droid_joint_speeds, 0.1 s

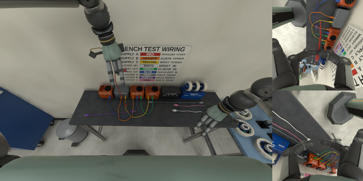R joints 95 93 -101 129 -78 2 -18, 347 -399 166, 5 16 -99, -81 59 6, 15, tips 0 -17 129, 23 103 129, 0 15 130, -23 103 129. L joints 133 27 -112 102 -70 41 -8, 497 82 404, -4 -18 -98, 100 7 -5, 0, tips 0 11 128, 23 -102 130, 0 -6 130, -23 -103 128. Torso joints 847. Base. Head 0 51. Camera 129 -2 708, 63 0 -78, 0 -100 0

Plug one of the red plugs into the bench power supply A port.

[-0.01, 0.03, -0.01, -0.04, 0.02, 0.01, -0.07, 0.88, 0.000, 0.000, 0.000, 0.000, 0.000, 0.000, 0.000, 0.000, 0.000, 0.000, 0.000, 0.000, 0.00, -0.05, 0.02, -0.02, 0.00, 0.00, 0.03, 1.00, 0.000, 0.000, 0.000, 0.000, 0.000, 0.000, 0.000, 0.000, 0.000, 0.000, 0.000, 0.000, 0.000, 0.005, 0.295, -0.01, 0.00, 0.00]
